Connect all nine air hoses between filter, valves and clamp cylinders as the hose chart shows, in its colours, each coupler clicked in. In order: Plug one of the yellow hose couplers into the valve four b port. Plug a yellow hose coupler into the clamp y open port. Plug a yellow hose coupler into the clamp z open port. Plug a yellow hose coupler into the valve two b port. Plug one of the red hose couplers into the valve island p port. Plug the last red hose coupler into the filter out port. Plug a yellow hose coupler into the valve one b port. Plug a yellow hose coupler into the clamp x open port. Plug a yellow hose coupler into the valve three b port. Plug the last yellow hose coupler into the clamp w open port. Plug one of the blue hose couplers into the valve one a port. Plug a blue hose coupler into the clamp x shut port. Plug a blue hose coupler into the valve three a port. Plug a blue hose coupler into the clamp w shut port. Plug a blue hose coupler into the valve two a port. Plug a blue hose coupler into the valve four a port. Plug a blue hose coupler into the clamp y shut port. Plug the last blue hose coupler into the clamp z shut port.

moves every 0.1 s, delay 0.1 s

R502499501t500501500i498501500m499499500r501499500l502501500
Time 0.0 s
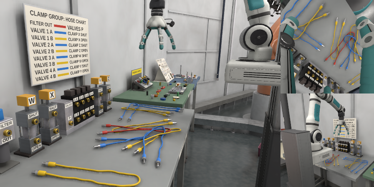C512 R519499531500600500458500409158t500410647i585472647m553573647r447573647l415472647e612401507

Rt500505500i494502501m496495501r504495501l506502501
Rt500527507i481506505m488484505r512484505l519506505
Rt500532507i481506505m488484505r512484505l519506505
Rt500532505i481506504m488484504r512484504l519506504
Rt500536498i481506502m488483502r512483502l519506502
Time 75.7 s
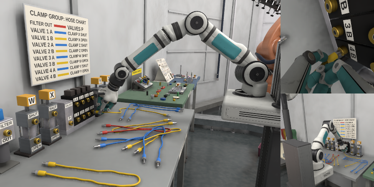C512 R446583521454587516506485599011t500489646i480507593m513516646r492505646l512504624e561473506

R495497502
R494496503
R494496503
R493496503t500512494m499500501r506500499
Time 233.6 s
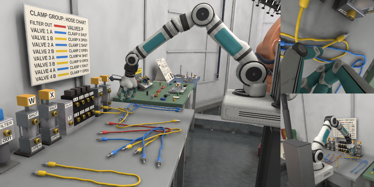C512 R478575557483595525575496566030t500474647i480507593m516521646r491513647l512504624e573462518

R504497510504506499500
R503497509504505500500
R503497507503505500500
R503498507503504500500
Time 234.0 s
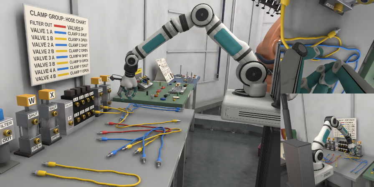C512 R479574561486594531580492560030t500474647i480507593m516521646r491513647l512504624e572463518

R502498506502503500500
R502498504501502500500
R502498503501501500500
R502499501501501500500
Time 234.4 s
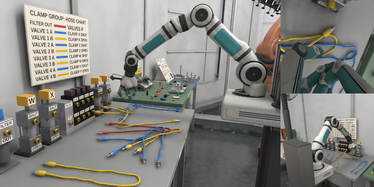C512 R479573563488593534582490556030t500474647i480507593m516521646r491513647l512504624e572463518

hold
hold
hold
Rt500510500
hold
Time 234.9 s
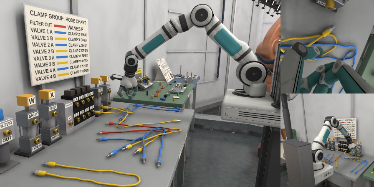C512 R480573563488593535582490556030t500474647i480507593m516521646r491513647l512504624e572463518

hold
hold
hold
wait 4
R500501501500499500500
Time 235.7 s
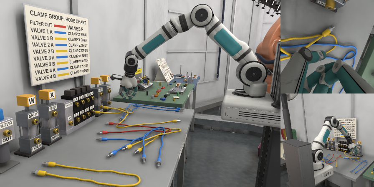C512 R480573563488593535582490556023t500484647i480507593m516521646r491513647l512504624e572463518

R498504501500498500500
R496508502500497500500
R495510502500495500500
R494511502500495500500
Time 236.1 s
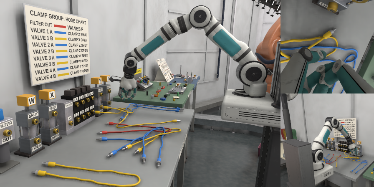C512 R477577564487593534579489560023t500484647i480507593m516521646r491513647l512504624e570465519

R494512501500495500500
R493512501500495500500
R493512502500495500500
R494512502501495500500
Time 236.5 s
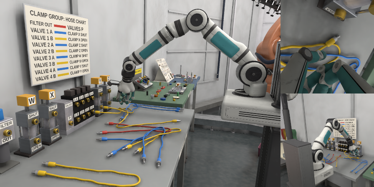C512 R474583564485593533575489566023t500484647i480507593m516521646r491513647l512504624e566469520

R494511502501495501500
R495508501500496501500
R498505501500497500500
R499502501
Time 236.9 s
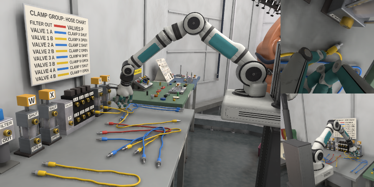C512 R471587565483593533570488570023t500484647i480507593m516521646r491513647l512504624e564472521

hold
hold
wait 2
R501500501
R501501501499500500500
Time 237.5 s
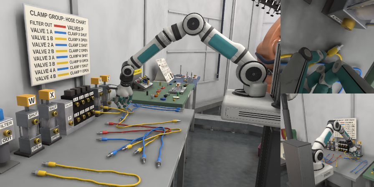C512 R471587565483593533570488570023t500484647i480507593m516521646r491513647l512504624e564473521

R500502502499501500500
R500503503499501500500
R500504503
R500504502499500500500
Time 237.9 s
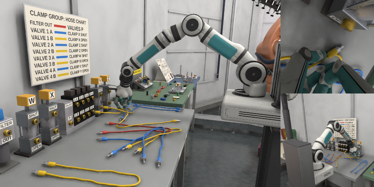C512 R470589566483593532571489570023t500484647i480507593m516521646r491513647l512504624e563474522

R500503501
R501502501
R501501501
R501501501
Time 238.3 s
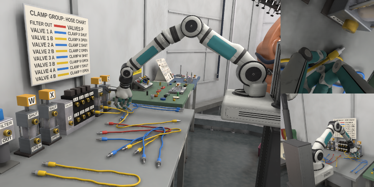C512 R470591566483594531571489570023t500484647i480507593m516521646r491513647l512504624e562475522

hold
hold
hold
hold
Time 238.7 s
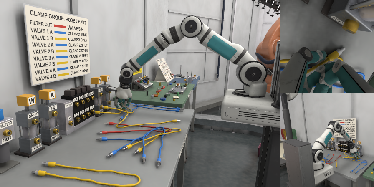C512 R470591566483594531571489570023t500484647i480507593m516521646r491513647l512504624e562475522

hold
hold
Rt500506500r503495500
Rt500510499r505492498
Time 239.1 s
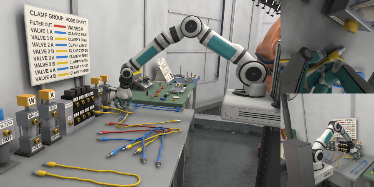C512 R470591566483594531571489570022t500485647i480507593m516521646r491513647l512504624e562475522

Rr506492497
Rr505494497
hold
hold
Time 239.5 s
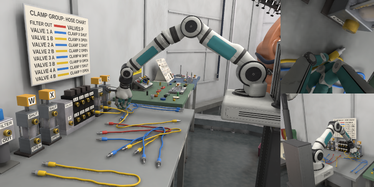C512 R470591566483594531571489570014t500491647i480507593m516521646r494508647l512504624e562475522

hold
Rt500504498
Rt500505497
hold
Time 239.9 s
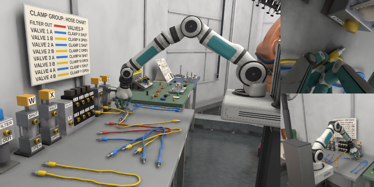C512 R470591566483594531571489570014t500490647i480507593m516521646r494508646l512504624e562475522

hold
R501497500t500505497
R501496500
R502494500
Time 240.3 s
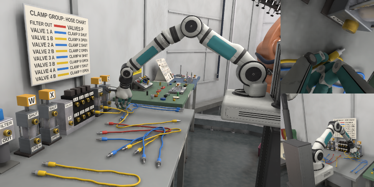C512 R470590566483594531571489570014t500490647i480507593m516521646r494508646l512504624e562475522

R502492501
R501491501
R501491501
R501493500
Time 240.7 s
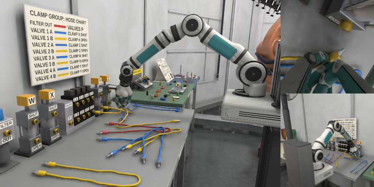C512 R470587566483593531571489570014t500490647i480507593m516521646r494508646l512504624e563473522

R502495500
R501496500
hold
R501499501
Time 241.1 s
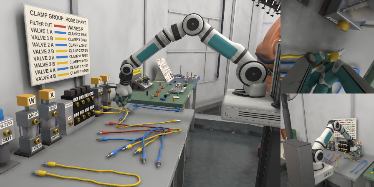C512 R470586566483594531571489570014t500490647i480507593m516521646r494508646l512504624e564473522

hold
hold
hold
hold
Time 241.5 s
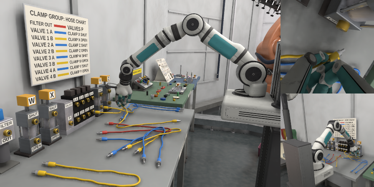C512 R470586566483594531571489570014t500490647i480507593m516521646r494508646l512504624e564473522

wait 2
R502499499499499500500
R502500497498498500500
R501501494497495500500
R501502491496492500500
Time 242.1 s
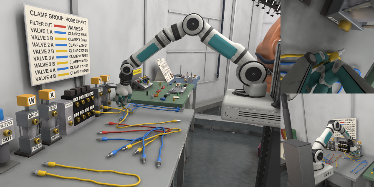C512 R470586565483594529569491572014t500490647i480507593m516521646r494508646l512504624e564473522

R502502490495490501500
R502501489495489502500
R501501489495489503500
R501501489495488504500
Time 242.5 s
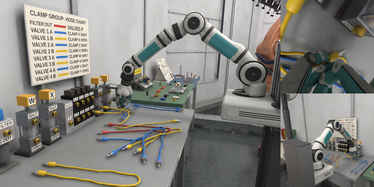C512 R470588560477595519557497582014t500490647i480507593m516521646r494508646l512504624e566471522

R500499489496488504500
R500498490497488505500
R500497492498488506500
R500497494498489506500
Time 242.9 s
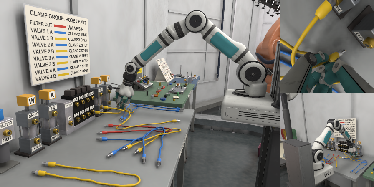C512 R469588555468594510541505591014t500490647i480507593m516521646r494508646l512504624e568468523

R500496495499489506500
R500495496501489507500
R501495499502489508500
R501494501503490508500
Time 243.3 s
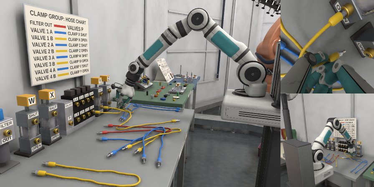C512 R468586552458591504525508597014t500490647i480507593m516521646r494508646l512504624e571466523

R502494504505491507500
R504494506506491506500
R506494508508492506500
R507494510509494506500
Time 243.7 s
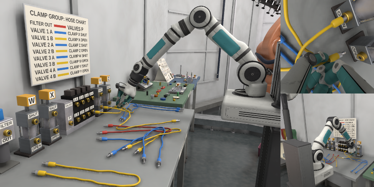C512 R469584554448585504510501599014t500491647i480507593m516521646r494508646l512504624e574463524

R508495511509495504500
R509496512509495503500
R508497512508496502500
R507499511507497501500
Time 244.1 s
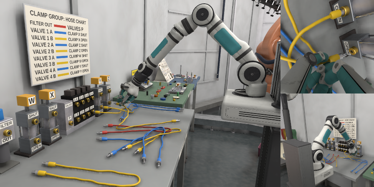C512 R472582559443581511503488599014t500490647i480507593m516521646r494508646l512504624e577461524

R502500509505498500500
R498501506503499500500
R496501504
R495500503
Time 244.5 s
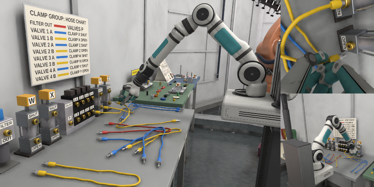C512 R472582563442580515501482598014t500490647i480507593m516521646r494508646l512504624e576461525

R497499502
R499499500
R500499500
hold
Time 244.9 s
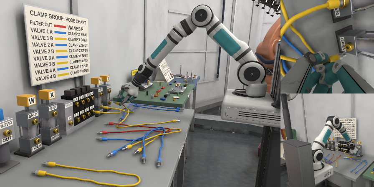C512 R470583563442580515501482598014t500490647i480507593m516521646r494508647l512504624e575463525

hold
R501499501500498500500
R500499501500495499500
R499500500499493499500
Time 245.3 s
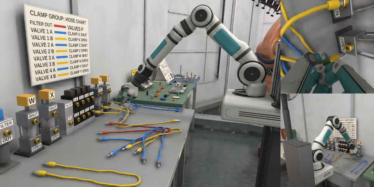C512 R470583563442580515499482598014t500490647i480507593m516521646r494508647l512504624e575463525

R498500500499492499500
R498500501499492499500
R498499501499492499500
R499499501
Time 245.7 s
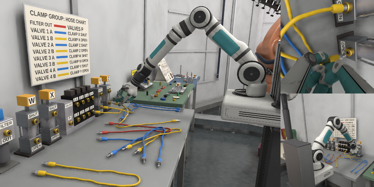C512 R468583563443582507488483598014t500490647i480507593m516521646r494508647l512504624e574464527

R499499501500498500500
R499499501
hold
hold
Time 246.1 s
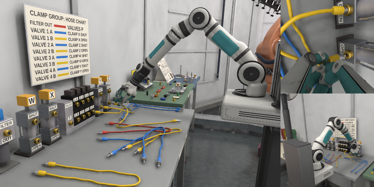C512 R467583563443582504483483597014t500490647i480507593m516521646r494508647l512504624e573465528

hold
R501499501
R500498501
R499498501
R499499501
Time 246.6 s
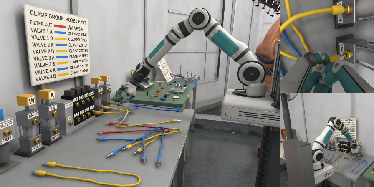C512 R467583564443582504483483597014t500490647i480507593m516521646r494508647l512504624e573465528

R499499502
R499498502r504495497
R499498502r506492495
R499498502r504494497
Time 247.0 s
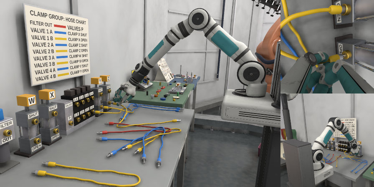C512 R466583564443582504483483597014t500490647i480507593m516521646r494507646l512504624e573466529

R499498503r506492494
R499498503r509489492
R499498503r511487489
hold
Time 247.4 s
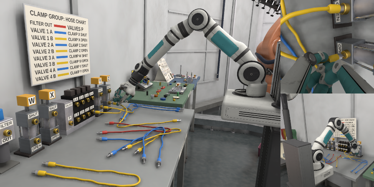C512 R466583565443582504483484597014t500490647i480507593m516521646r495506646l512504624e572466529

R499498502r512488489
hold
Rr513488489
Rr513489489
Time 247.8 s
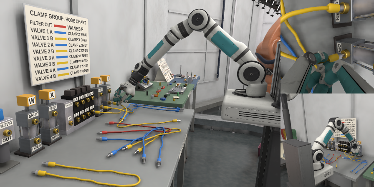C512 R465583565443582504483484597014t500489647i480507593m516521646r495506646l512504624e572467529

Rr514489489
hold
R498498502r515490489
R497498502
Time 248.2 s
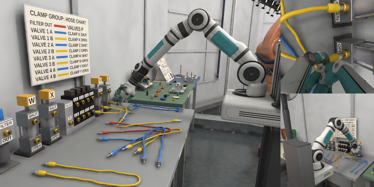C512 R465583565443582504483484597014t500489647i480507593m516521646r495506646l512504624e572467529

R497498502
R498499501r516490488
R498499501r516491488
hold
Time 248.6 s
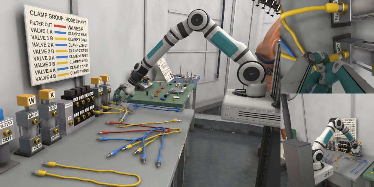C512 R465583565443582504483484597014t500489647i480507593m516521646r495506646l512504624e572467529

hold
R498499501500502500500r517491488
R497498501500504500500
R497498501500506501500
R497498501501508501500r517492488
